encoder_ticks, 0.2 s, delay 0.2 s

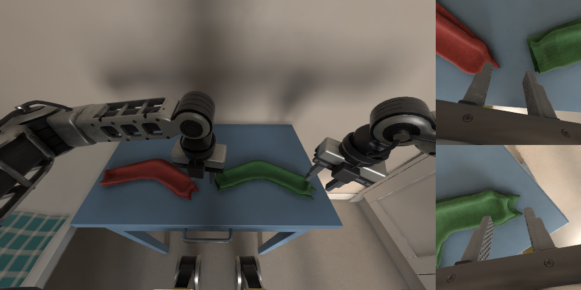R joints 74 78 -80 135 -96 84 -93, 313 -269 199, 4 7 -100, -52 -85 -8, 41. L joints 75 24 -81 121 78 -101 86, 322 43 199, 3 2 -100, -14 -99 -3, 41. Torso joints 365. Base. Head 0 48. Camera 119 0 555, 67 0 -74, 1 -100 0
2885,2941,1142,3579,954,3000,995,41,2897,2318,1124,3419,2931,904,3032,41,365,0,0,2048,2052,2593

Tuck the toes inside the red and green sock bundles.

2882,2946,1143,3582,955,2987,994,47,2910,2353,1102,3467,2929,896,2856,47,365,0,0,2048,2053,2593
